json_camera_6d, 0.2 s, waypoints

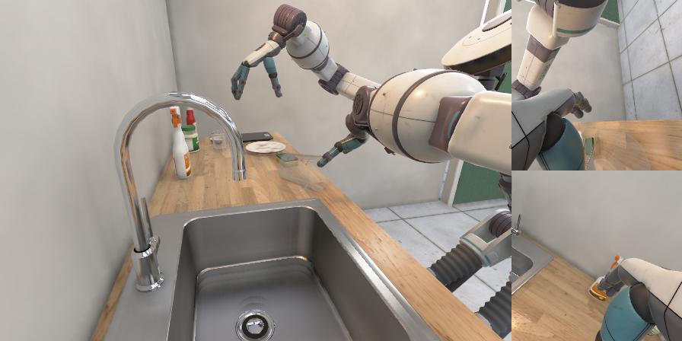R 8 -264 914, 3 93 36, -99 9 -14, 119, tips 21 -13 152, 30 130 154, 6 130 155. L 238 -43 826, -53 55 65, -61 29 -74, 119, tips 21 31 142, 30 -147 142, 5 -147 144. Camera 393, -3 -93 -36
{"right": {"position": [0.008, -0.264, 0.914], "rotation": [0.166, 0.353, -0.921, -0.986, 0.091, -0.143], "gripper": 0.119, "thumb": [0.021, -0.013, 0.152], "index": [0.030, 0.130, 0.154], "middle": [0.006, 0.130, 0.155]}, "left": {"position": [0.238, -0.043, 0.826], "rotation": [0.593, 0.785, -0.179, -0.609, 0.292, -0.738], "gripper": 0.119, "thumb": [0.021, 0.031, 0.142], "index": [0.030, -0.147, 0.142], "middle": [0.005, -0.147, 0.144]}}

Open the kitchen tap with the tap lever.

{"right": {"position": [0.008, -0.264, 0.914], "rotation": [0.166, 0.353, -0.921, -0.986, 0.091, -0.143], "gripper": 0.119, "thumb": [0.021, -0.013, 0.152], "index": [0.030, 0.130, 0.154], "middle": [0.006, 0.130, 0.155]}, "left": {"position": [0.241, -0.037, 0.824], "rotation": [0.461, 0.861, -0.215, -0.685, 0.190, -0.704], "gripper": 0.119, "thumb": [0.021, 0.031, 0.142], "index": [0.030, -0.147, 0.142], "middle": [0.005, -0.148, 0.143]}}
